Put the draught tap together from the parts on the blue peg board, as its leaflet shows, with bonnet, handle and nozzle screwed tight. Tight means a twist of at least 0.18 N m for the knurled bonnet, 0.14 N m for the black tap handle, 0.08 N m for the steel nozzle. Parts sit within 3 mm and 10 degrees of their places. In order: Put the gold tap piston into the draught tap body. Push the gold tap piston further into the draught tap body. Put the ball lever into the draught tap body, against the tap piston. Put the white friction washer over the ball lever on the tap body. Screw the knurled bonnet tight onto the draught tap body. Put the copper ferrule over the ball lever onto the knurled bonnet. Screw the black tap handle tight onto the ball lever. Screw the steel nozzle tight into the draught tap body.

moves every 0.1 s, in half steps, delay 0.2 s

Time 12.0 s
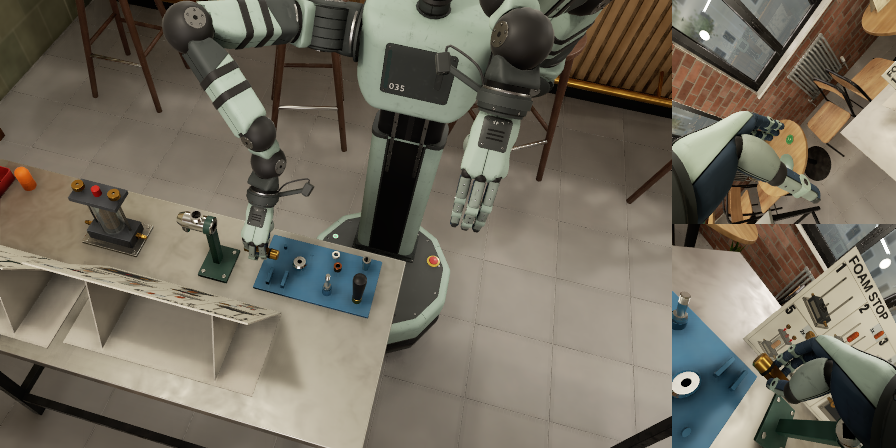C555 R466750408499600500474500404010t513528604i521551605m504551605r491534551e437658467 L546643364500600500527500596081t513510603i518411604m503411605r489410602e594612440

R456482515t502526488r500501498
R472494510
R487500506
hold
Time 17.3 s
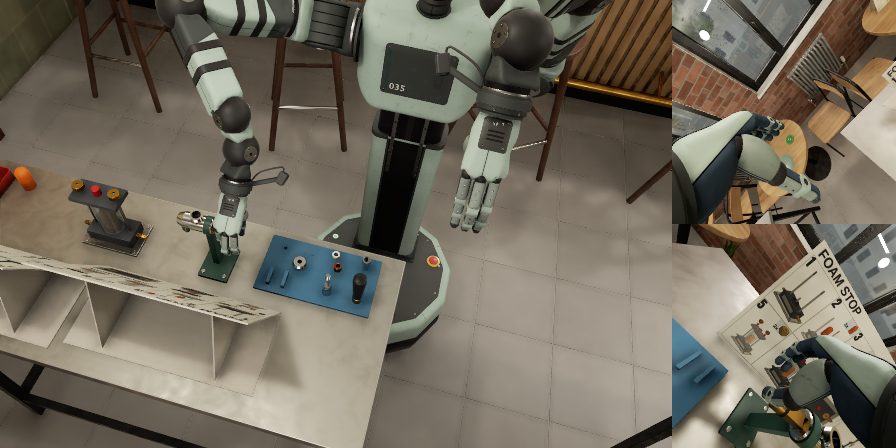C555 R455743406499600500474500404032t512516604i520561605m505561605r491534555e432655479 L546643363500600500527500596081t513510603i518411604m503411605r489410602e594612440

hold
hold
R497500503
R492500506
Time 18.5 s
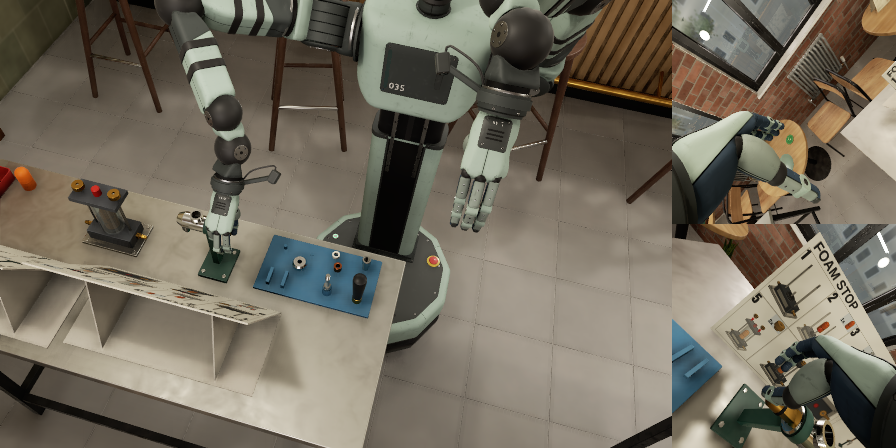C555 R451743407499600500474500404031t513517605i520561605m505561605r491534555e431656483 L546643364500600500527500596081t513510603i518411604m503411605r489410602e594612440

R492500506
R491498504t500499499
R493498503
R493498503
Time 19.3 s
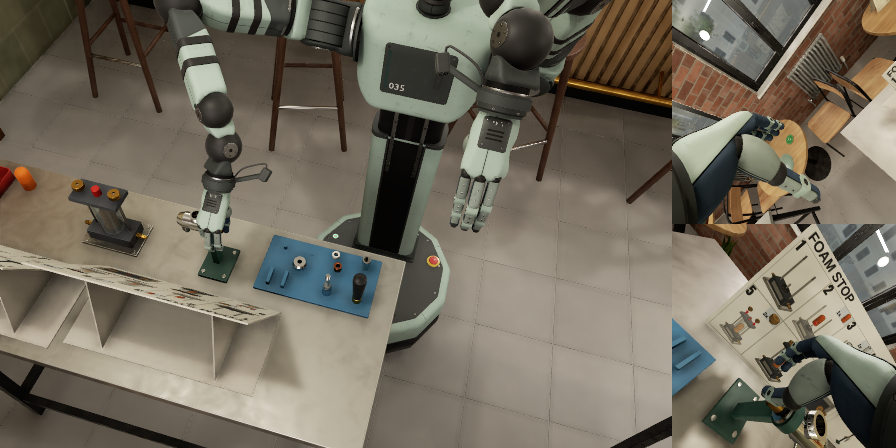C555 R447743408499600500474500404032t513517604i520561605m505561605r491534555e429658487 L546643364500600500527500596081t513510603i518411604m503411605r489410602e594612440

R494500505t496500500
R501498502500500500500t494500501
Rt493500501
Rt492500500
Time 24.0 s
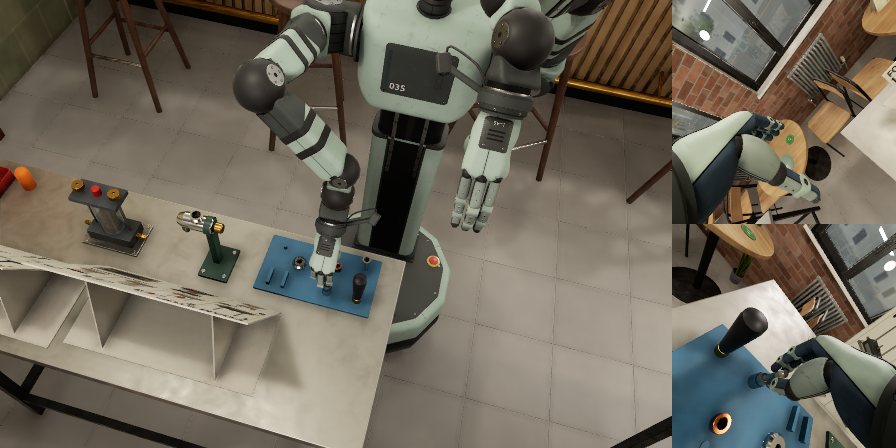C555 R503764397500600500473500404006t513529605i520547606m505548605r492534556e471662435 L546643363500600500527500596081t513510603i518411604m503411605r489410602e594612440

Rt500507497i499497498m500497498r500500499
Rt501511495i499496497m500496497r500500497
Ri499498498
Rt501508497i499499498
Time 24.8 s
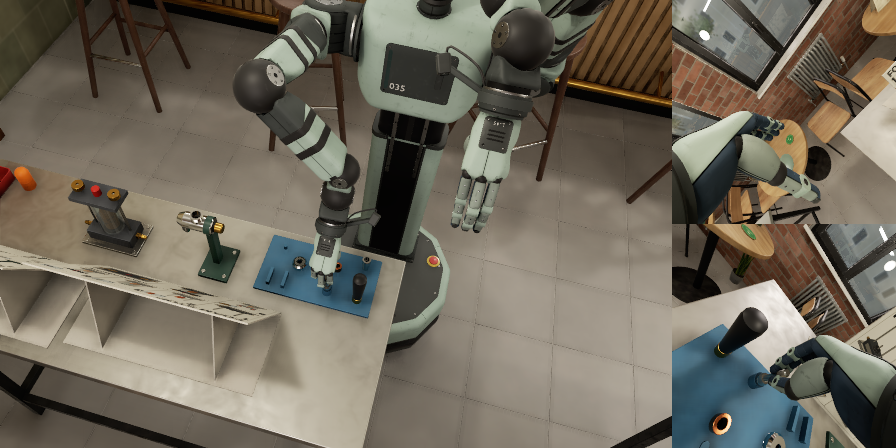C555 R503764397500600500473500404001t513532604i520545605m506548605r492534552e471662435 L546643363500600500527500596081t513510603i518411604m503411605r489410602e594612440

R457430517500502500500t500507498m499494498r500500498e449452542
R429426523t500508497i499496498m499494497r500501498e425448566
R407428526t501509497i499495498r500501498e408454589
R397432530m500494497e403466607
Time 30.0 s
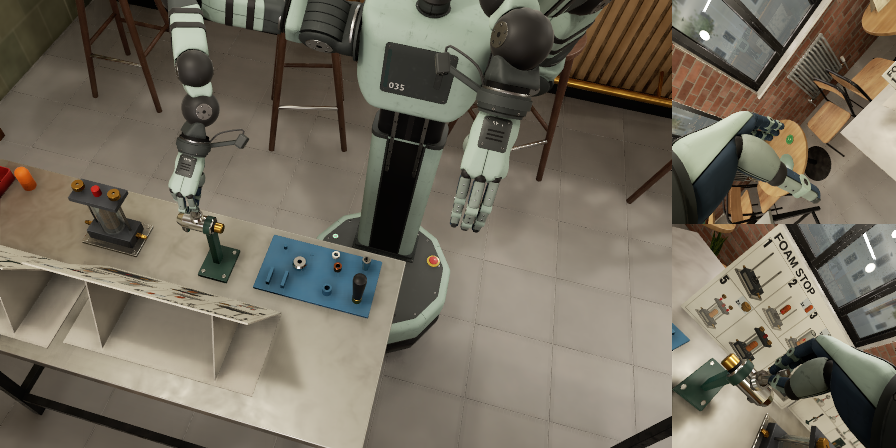C555 R434729418493600497473496404000t513532604i520544605m506547605r492536547e426667507 L546643364500600500527500596081t513510603i518411604m503411605r489410602e594612440

R503510501
R503498501
R501496502
hold
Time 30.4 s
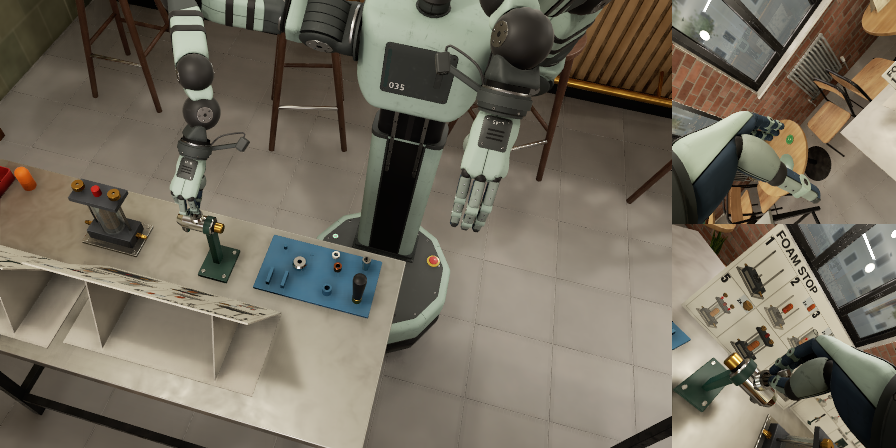C555 R434731418493600497473495404000t513532604i520543605m505546604r492536547e426667507 L546643364500600500527500596081t513510603i518411604m503411605r489410602e594612440

hold
hold
hold
R503498503i499499500m500493497
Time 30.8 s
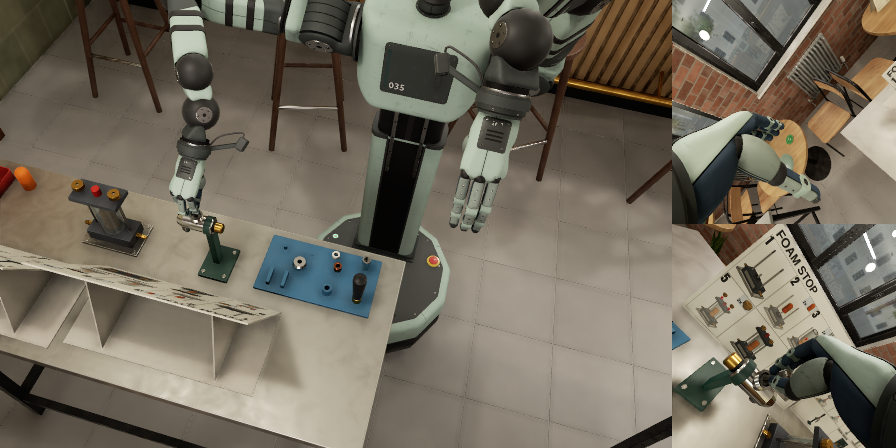C555 R434731418493600497473496404000t513532604i520543605m505546604r492536547e426667507 L546644363500600500527500596081t513510603i518411604m503411605r489410602e594612440

Rt500504499i500499500m500497499
R502496504t500499500i500499500m499500500
Ri500500499m500500499
Rt500499500i500501500m500501500
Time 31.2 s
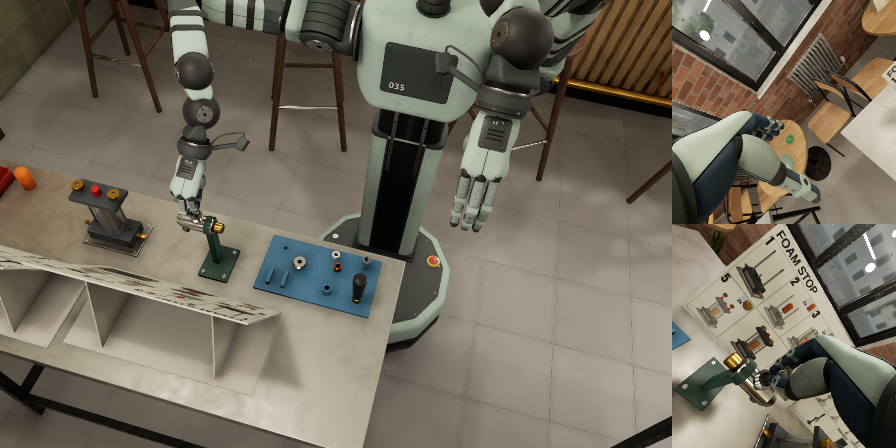C555 R434731418493600497473496404001t513532604i520544605m506547605r492536547e426667507 L546643364500600500527500596081t513510603i518411604m503411605r489410602e594612440

Ri500502500
Rt500499500i500503500m500501500
Rt500494500i501507500m500505500r500500501
Rt500490500i500513500m500511500r500499504
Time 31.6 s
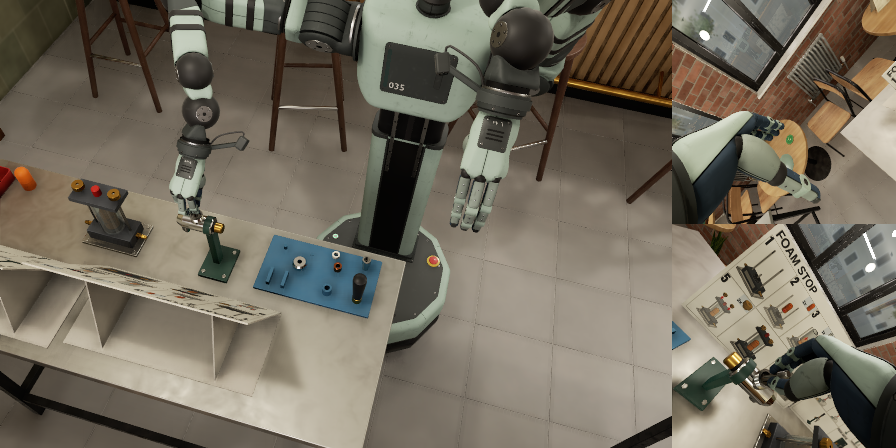C555 R434730418493600497473496404004t513530604i520544605m505548605r492536547e426667507 L546643364500600500527500596081t513510603i518411604m503411605r489410602e594612440

Rt500490500i500513500r500497505
Rt500495500i499508500m500506500r500498506
Rt500498500
R503494501r500500503
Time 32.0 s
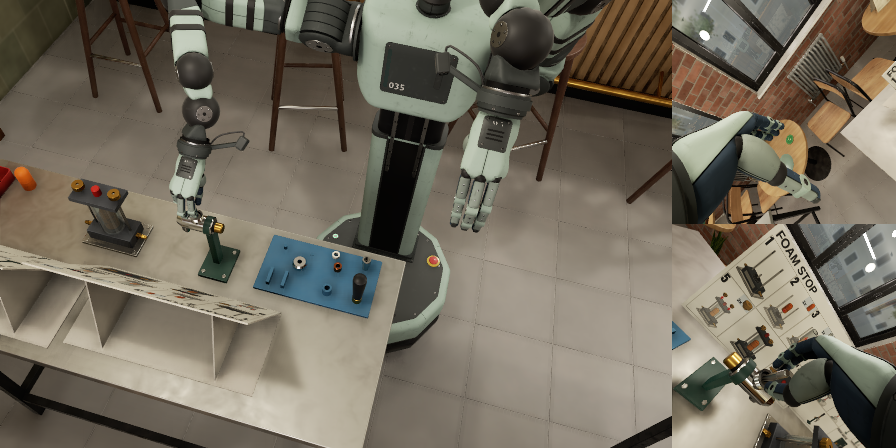C555 R434730418493600497473496404022t513522604i520556605m505557605r492535550e426667507 L546643364500600500527500596081t513510603i518411604m503411605r489410602e594612440

R503478503r500500502
R505462502
R516458502500492500500
R531464501500482500500
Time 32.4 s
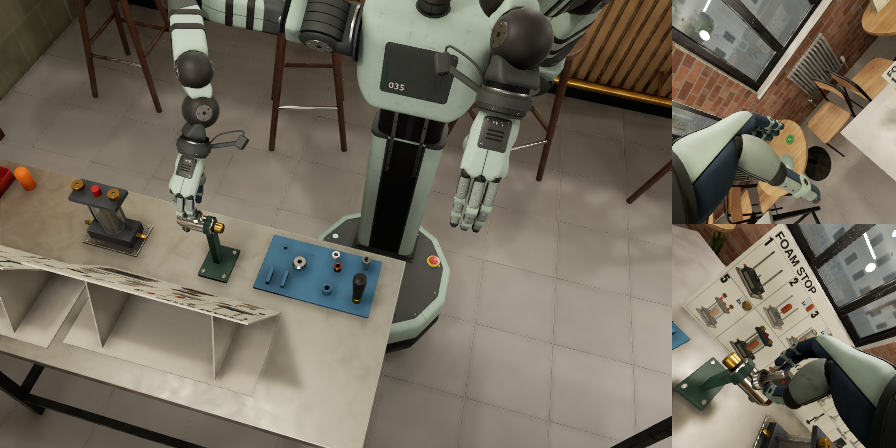C555 R434729418493600497473496404027t513519604i520559605m505559605r492534554e426667507 L546643364500600500527500596081t513510603i518411604m503411605r489410602e594612440

R561480504500464500500
R588498505501444497500
R603524505503430497500
R607550505502422499500
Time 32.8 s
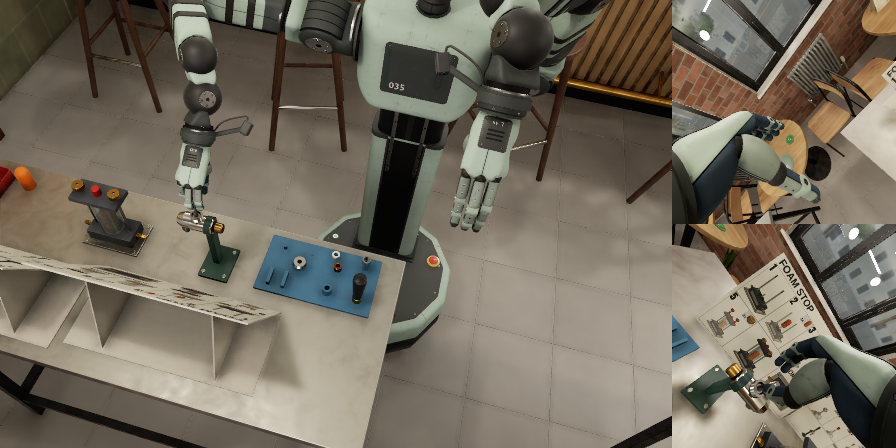C555 R440722418493600496487496401027t513519604i520559605m505559605r492534555e426665508 L546643364500600500527500596081t513510603i518411604m503411605r489410602e594612440

R607568505502418499500
R605576506503418497500
R604582506503418497500
R602582507502418499500
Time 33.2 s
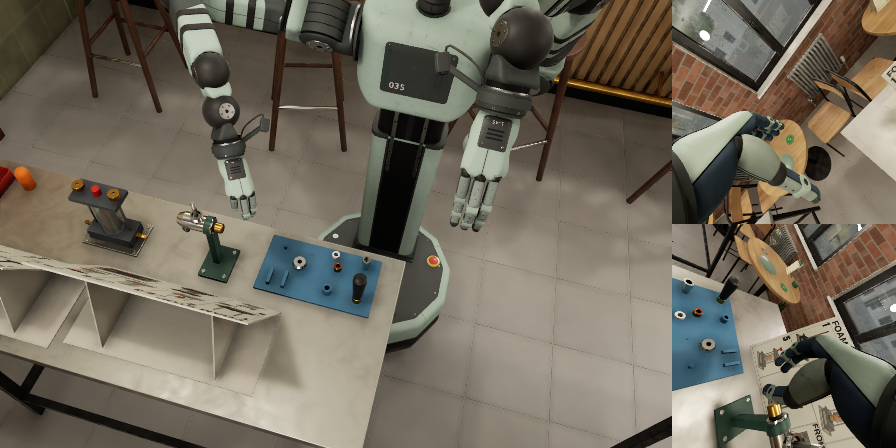C555 R462731418497600496541498409027t513519604i520559605m505559605r492534555e426663503 L546643364500600500527500596081t513510603i518411604m503411605r489410602e594612440

R606582507502418499500e530502371
R607580505502420499500
R601578505502424499500
R590572506502428499500
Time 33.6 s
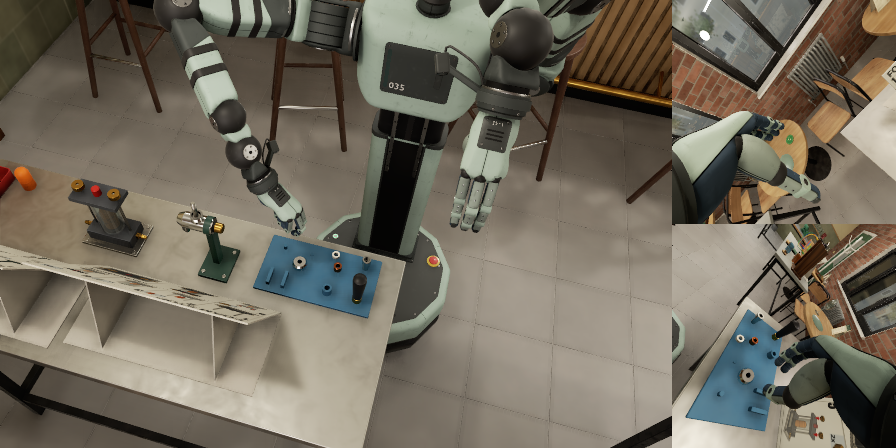C555 R484749419499600497586499449027t513519604i520559605m505559605r492534555e431660479 L546643363500600500527500596081t513510603i518411604m503411605r489410602e594612440

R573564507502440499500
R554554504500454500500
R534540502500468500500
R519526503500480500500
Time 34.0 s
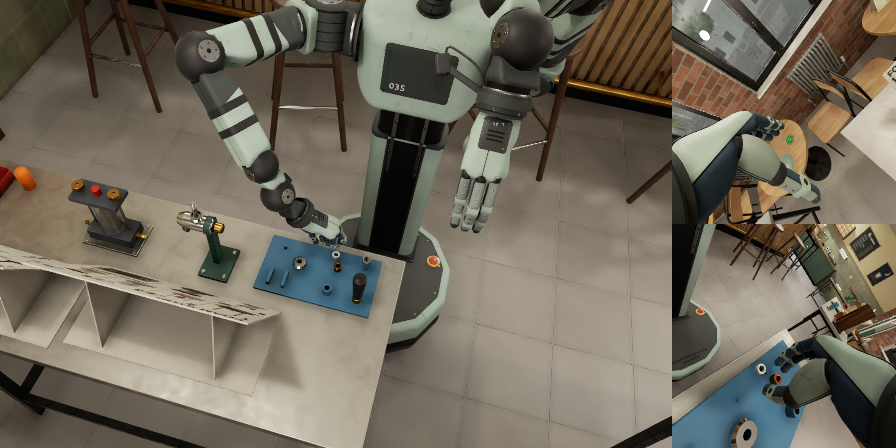C555 R503765420501600500600499499027t513519604i520559605m505559605r492534555e444665453 L546644363500600500527500596081t513510603i518411604m503411605r489410602e594612440

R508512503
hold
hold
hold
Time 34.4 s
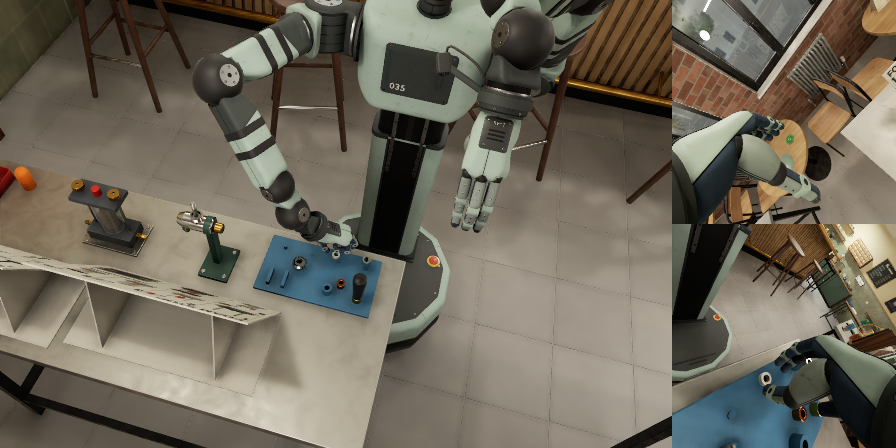C555 R508771420501600500599499515027t513519604i520559605m505559605r492534555e451669446 L546643363500600500527500596081t513510603i518411604m503411605r489410602e594612440

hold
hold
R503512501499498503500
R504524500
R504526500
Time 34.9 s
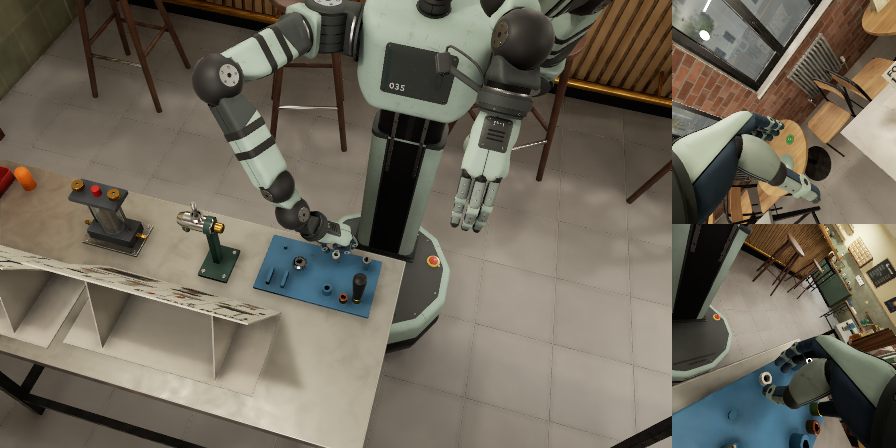C555 R508771420501600500599499515027t513519604i520559605m505559605r492534555e451669446 L546643363500600500527500596081t513510603i518411604m503411605r489410602e594612440

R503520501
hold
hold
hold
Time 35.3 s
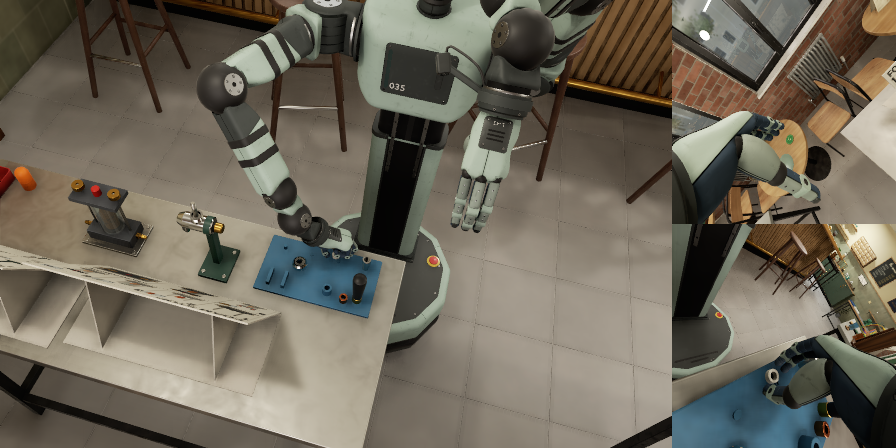C555 R509776420500600499599500516027t513519604i520559605m505559605r492534555e453673444 L546643363500600500527500596081t513510603i518411604m503411605r489410602e594612440

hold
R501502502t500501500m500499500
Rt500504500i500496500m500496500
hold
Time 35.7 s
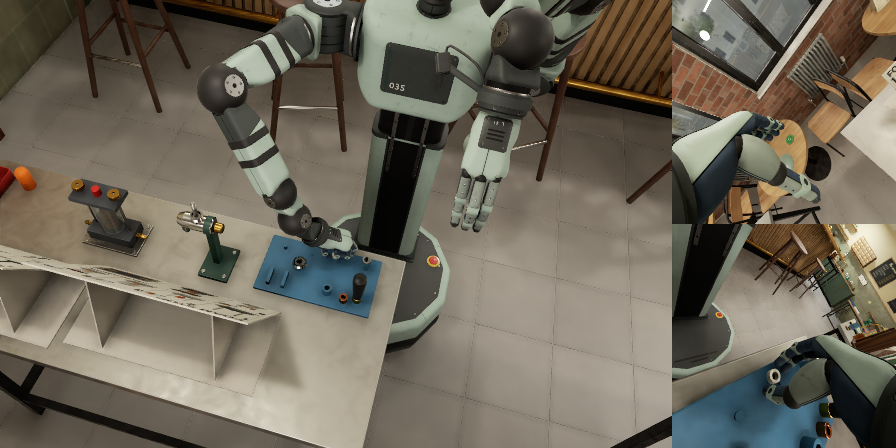C555 R509776420500600499599500516027t513519604i520559605m505559605r492534555e453673444 L546643364500600500527500596081t513510603i518411604m503411605r489410602e594612440

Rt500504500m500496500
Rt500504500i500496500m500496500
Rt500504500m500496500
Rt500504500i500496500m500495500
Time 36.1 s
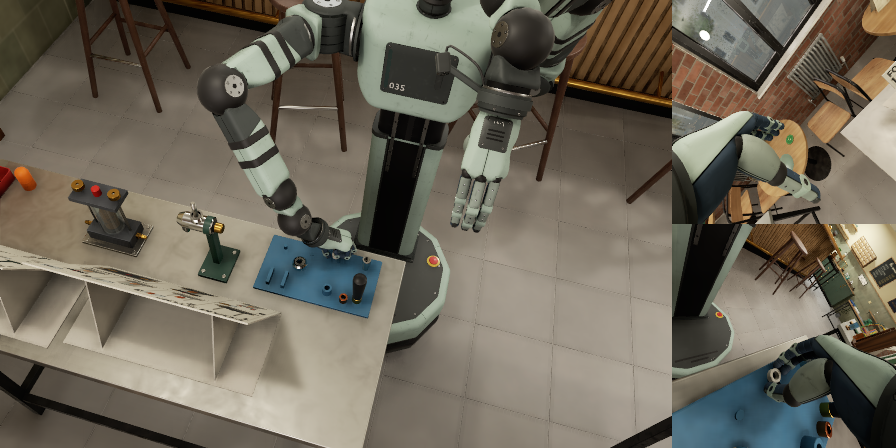C555 R509776420500600499599501516020t513522604i520555605m505555605r492534555e453673444 L546643364500600500527500596081t513510603i518411604m503411605r489410602e594612440

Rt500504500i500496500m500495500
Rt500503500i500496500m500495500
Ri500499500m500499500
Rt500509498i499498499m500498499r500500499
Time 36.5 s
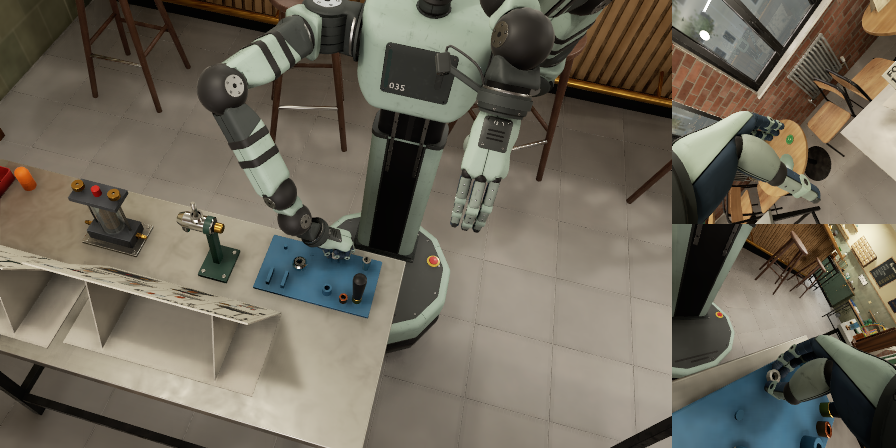C555 R509776420499600499599501516013t513524605i520551605m505549606r492534555e453673444 L546643364500600500527500596081t513510603i518411604m503411605r489410602e594612440

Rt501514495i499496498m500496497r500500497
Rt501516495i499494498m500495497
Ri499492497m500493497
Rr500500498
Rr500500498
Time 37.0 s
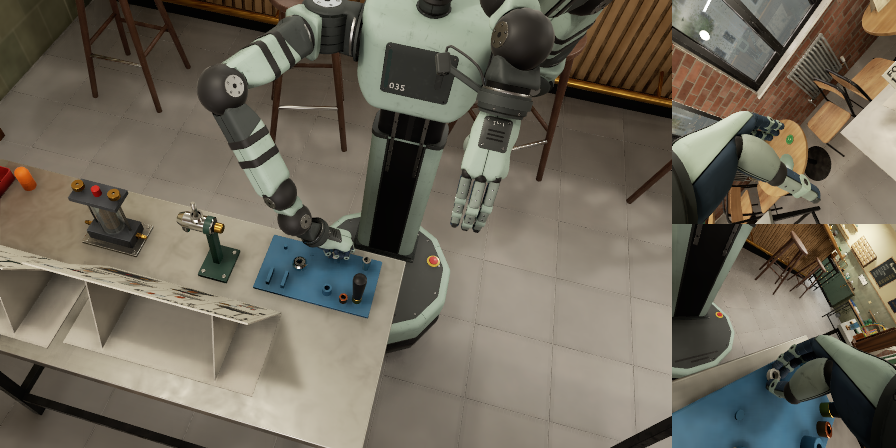C555 R509776420500600499599501516011t513527604i520552605m505549605r492534553e453673444 L546643363500600500527500596081t513510603i518411604m503411605r489410602e594612440

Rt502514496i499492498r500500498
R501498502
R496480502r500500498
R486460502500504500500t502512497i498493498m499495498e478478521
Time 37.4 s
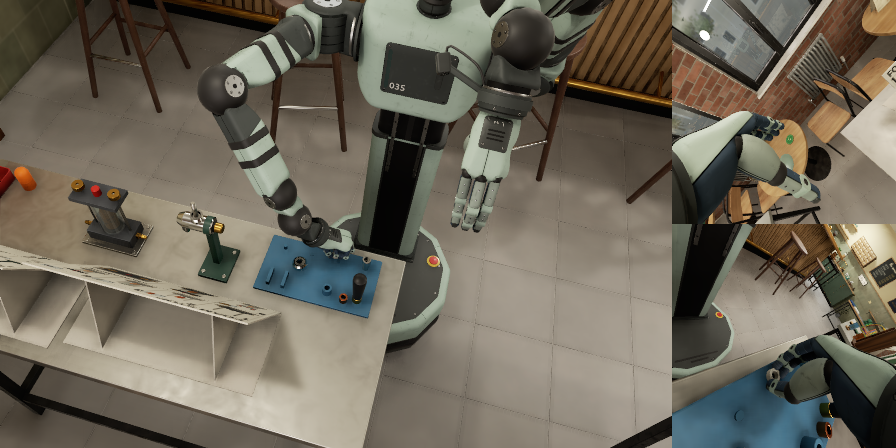C555 R509776420500600499599501516011t512527604i520551605m506549605r492534550e453673444 L546643364500600500527500596081t513510603i518411604m503411605r489410602e594612440

R460438503500510500500t502510497i498494498m499496498r500501498e460462542
R428424501500514500500e452446559
R408416499500518500500e449438573
R403414499500520500500r500501499e453446580
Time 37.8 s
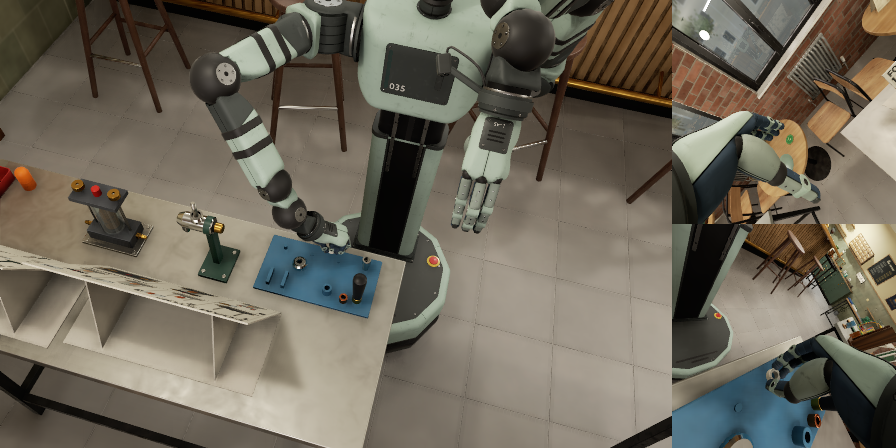C555 R505769420500600499599501512011t513527605i520551606m505549605r492534548e448668449 L546644363500600500527500596081t513510603i518411604m503411605r489410602e594612440

R401414498500520500500t501512496i499493497m500495498e461454581
R400416496501518502500t501514496i499492497r500501499e472460574
R402416496501518502500t501514495
R402416496501520502500m500494498
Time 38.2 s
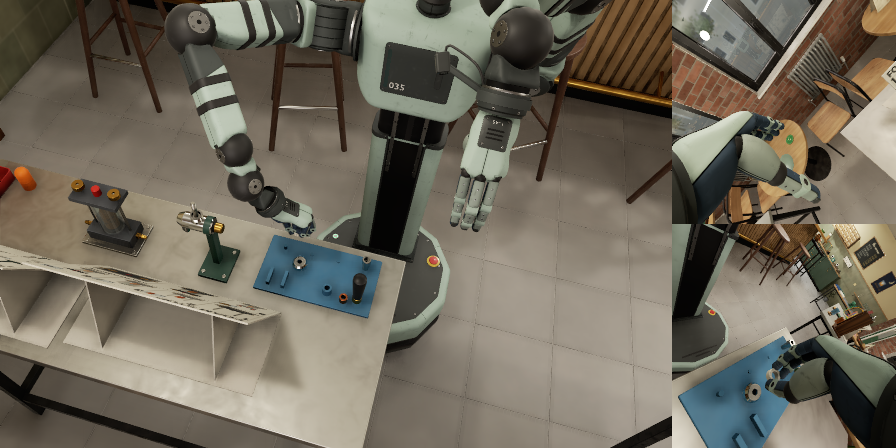C555 R484751420500600499600500498011t513526604i519551605m505549605r492536547e438656466 L546643364500600500527500596081t513510603i518411604m503411605r489410602e594612440

R400416496501520502500
R400418496502520499500
R402428496502520499500
R404444497501518502500
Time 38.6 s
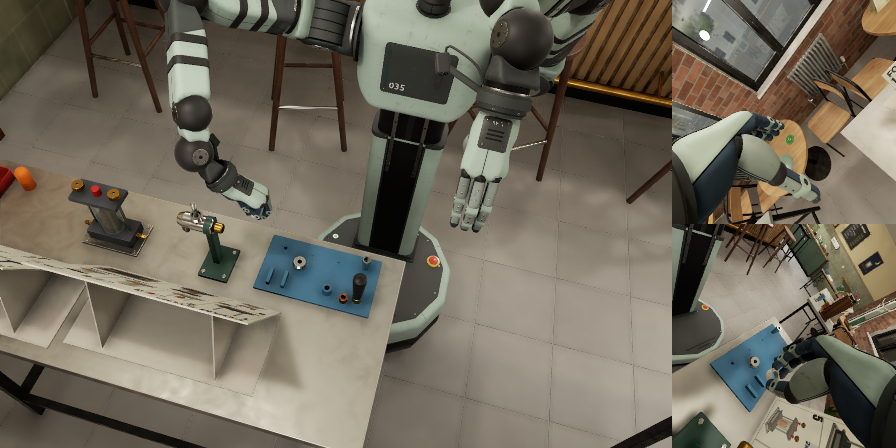C555 R462733419499600499599501484010t513527604i520551605m506548605r492536547e434649481 L546643364500600500527500596081t513510603i518411604m503411605r489410602e594612440

R418468497501514502500
R433490497501512502500
R453500499501508502500t502512497i499493498m499495498
R471502500501504502500t501509498i499494498m499496498
